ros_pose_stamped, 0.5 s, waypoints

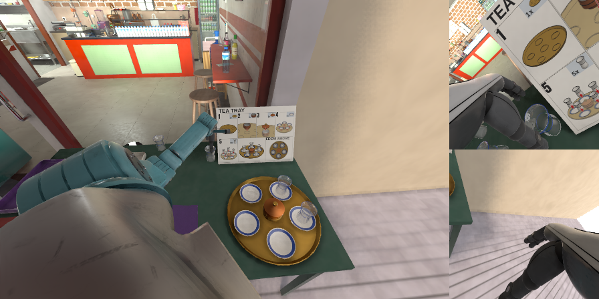R 383 -277 211, 0 0 -100, 100 0 0, 96, tips 15 -12 123, 21 106 124, 4 106 125. L 430 630 120, 0 0 -100, -46 -89 0, 88, tips 15 5 125, 21 -98 126, 4 -98 125. Base. Head 52 42. Camera 85 66 673, 46 59 -67, 79 -62 0
right_pose: {position: {x: 0.3830, y: -0.2765, z: 0.2107}, orientation: {x: 0.707, y: 0.707, z: 0.000, w: 0.000}}
right_gripper: {position: 0.0960}
right_thumb: {thumb_x: 0.0150, thumb_y: -0.0119, thumb_z: 0.1231}
right_index: {index_x: 0.0212, index_y: 0.1056, index_z: 0.1243}
right_middle: {middle_x: 0.0040, middle_y: 0.1061, middle_z: 0.1253}
left_pose: {position: {x: 0.4303, y: 0.6305, z: 0.1200}, orientation: {x: 0.972, y: -0.235, z: 0.000, w: 0.001}}
left_gripper: {position: 0.0882}
left_thumb: {thumb_x: 0.0152, thumb_y: 0.0052, thumb_z: 0.1248}
left_index: {index_x: 0.0212, index_y: -0.0979, index_z: 0.1257}
left_middle: {middle_x: 0.0043, middle_y: -0.0982, middle_z: 0.1253}
base: {forward: 0.0000, left: 0.0000, turn_left: 0.000}
head: {pan: 0.908, tilt: 0.733}

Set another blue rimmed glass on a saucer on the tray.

right_pose: {position: {x: 0.3829, y: -0.2767, z: 0.2107}, orientation: {x: 0.707, y: 0.707, z: 0.000, w: 0.000}}
left_pose: {position: {x: 0.4296, y: 0.6307, z: 0.1064}, orientation: {x: 0.972, y: -0.234, z: -0.001, w: 0.002}}
left_gripper: {position: 0.0857}
left_thumb: {thumb_x: 0.0152, thumb_y: 0.0022, thumb_z: 0.1248}
left_index: {index_x: 0.0212, index_y: -0.0959, index_z: 0.1257}
left_middle: {middle_x: 0.0043, middle_y: -0.0962, middle_z: 0.1253}
